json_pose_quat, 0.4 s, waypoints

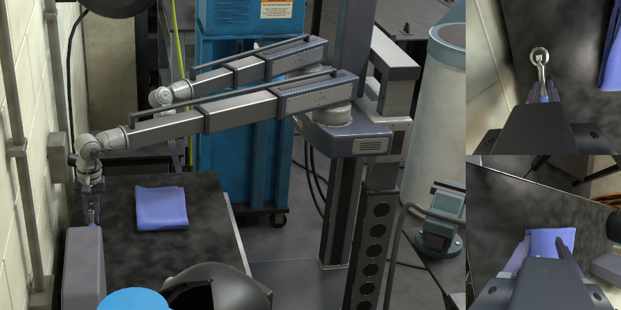R 588 328 82, -18 56 -81, 7 83 56, 51. L 855 497 36, 3 1 -100, -100 -1 -3, 15. Camera 748 2061 1137, -16 -85 -50, -99 17 4
{"right": {"position": [0.588, 0.328, 0.082], "rotation": [0.097, -0.006, -0.951, -0.293], "gripper": 0.051}, "left": {"position": [0.855, 0.497, 0.036], "rotation": [0.012, -0.710, 0.704, -0.006], "gripper": 0.015}}

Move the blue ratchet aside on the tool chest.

{"right": {"position": [0.589, 0.328, 0.062]}, "left": {"position": [0.856, 0.497, 0.017], "gripper": 0.000}}
